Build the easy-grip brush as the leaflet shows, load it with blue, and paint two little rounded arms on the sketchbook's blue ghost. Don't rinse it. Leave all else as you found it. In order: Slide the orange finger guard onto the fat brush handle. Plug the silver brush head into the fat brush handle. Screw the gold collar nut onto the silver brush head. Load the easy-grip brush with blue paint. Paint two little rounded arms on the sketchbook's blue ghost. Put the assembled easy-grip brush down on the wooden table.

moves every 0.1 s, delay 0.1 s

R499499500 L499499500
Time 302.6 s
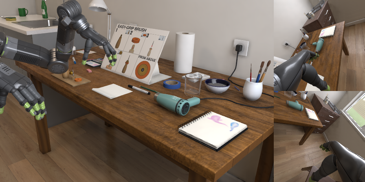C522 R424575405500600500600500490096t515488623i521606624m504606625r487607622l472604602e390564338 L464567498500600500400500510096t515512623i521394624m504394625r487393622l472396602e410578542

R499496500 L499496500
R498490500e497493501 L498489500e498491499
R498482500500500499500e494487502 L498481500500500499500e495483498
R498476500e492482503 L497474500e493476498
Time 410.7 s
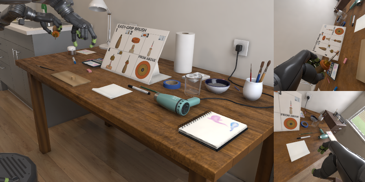C522 R444556531500600500598500479060t515510624i524584625m506584625r490540566l479539559e407498458 L390556616532583545407537499023t516474624i521438625m504435625r488434622l473440609e294545645

B512485491
B516479487
B520474484
B524470482
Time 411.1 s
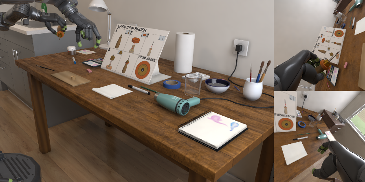C522 R453556525500600500597500476060t515510624i524584625m506584625r490540566l479539559e416498452 L401556611534583544407537502023t516474624i521438625m504435625r488434622l473440609e310545643

B527466479
B531461476
B534456473
B536453472
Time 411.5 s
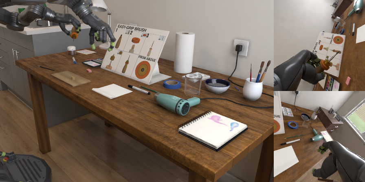C522 R468556514500600500596500470060t515510624i524584625m506584625r490540566l479539559e426498444 L421556603537583542407537507023t516474624i521438625m504435625r488434622l473440609e329545640

B538450470
B540447468
Lr500503499 B542445466
B544443465
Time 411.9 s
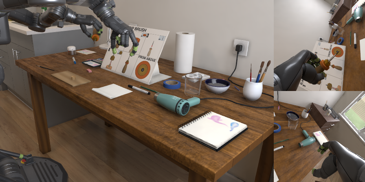C522 R492556494500600500593500462060t515510624i524584625m506584625r490540566l479539559e443498428 L453556586540583539408537515023t516474624i521438625m504435625r488434622l473440609e364545632

B544442464
B545440464
B544441465
B545441464
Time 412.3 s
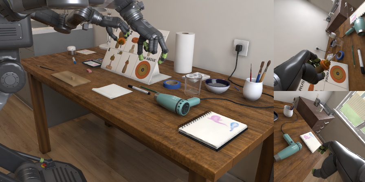C522 R517556467499600500588500453060t515510624i524584625m506584625r490540566l479539559e462498407 L489556564544583534410537525023t516474624i521438625m504435625r488435621l473440609e405545618

B544443465
B544442465
B542444466
B540448468
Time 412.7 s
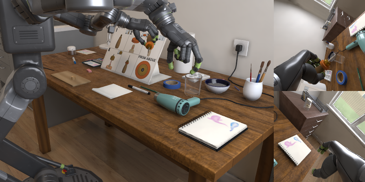C522 R540556438500600500583500444060t515510624i524584625m506584625r490540566l479539559e478498384 L521556537547583529414537534023t516474624i521438625m504435625r488435621l473440609e444545600

B538450470
B537452471
B534456473
B531460475
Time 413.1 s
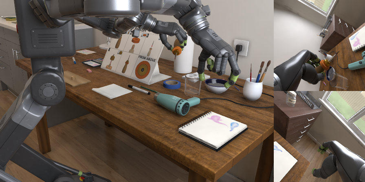C522 R558556408500600500576500435060t515510624i524584625m506584625r490540566l479539559e492498359 L550556509550583525418537543023t516474624i521438625m504435625r488435621l473440609e482545577

B528464478
B524469481
B520474484
B517479487
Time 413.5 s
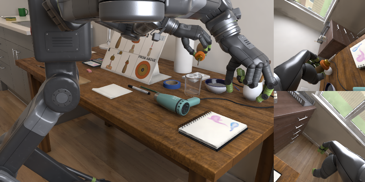C522 R567556391499600500573501431060t515510624i524584625m506584625r490540566l479539559e498498348 L565556491551583522420537548023t516474624i521438625m504435625r488435621l473440609e498545566

B513484490
B509489493
Lt499486497m500504499 B504495497
hold
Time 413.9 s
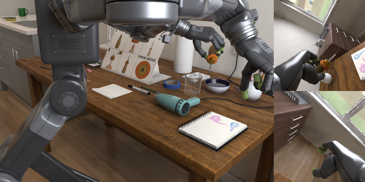C522 R572556381500600500570500429060t515510624i524584625m506584625r490540566l479539559e501498340 L573556481552583520422537550023t516474624i521438625m504435625r488435621l473440609e508545558

hold
hold
hold
hold
